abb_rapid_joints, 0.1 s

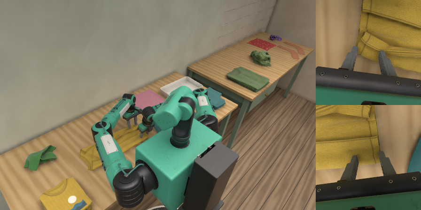R joints 71 50 -88 126 63 -85 76, 475 -194 833, 17 0 -99, 1 -100 0, 46. L joints 79 -15 -91 47 90 -88 -117, 598 -193 831, -18 0 -98, -1 100 0, 46. Torso joints 594. Base. Camera -313 540 1946, 54 -57 -62, -69 -72 6
T_ROB_R: MoveAbsJ [70.8,50.4,-87.7,125.8,63.0,-84.6,75.7], vmax, fine, tool0;
T_ROB_R: g_MoveTo 45.8;
T_ROB_L: MoveAbsJ [79.1,-14.9,-91.4,47.3,90.3,-88.2,-117.4], vmax, fine, tool0;
T_ROB_L: g_MoveTo 46.1;
Set_torso [593.8];
Set_base [0.0,0.0,0.0];

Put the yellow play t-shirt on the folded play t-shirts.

T_ROB_R: MoveAbsJ [69.8,50.4,-88.1,125.6,61.8,-83.9,75.7], vmax, fine, tool0;
T_ROB_L: MoveAbsJ [78.4,-15.2,-91.6,46.4,89.9,-87.7,-117.9], vmax, fine, tool0;
Set_base [0.1,-0.1,0.0];
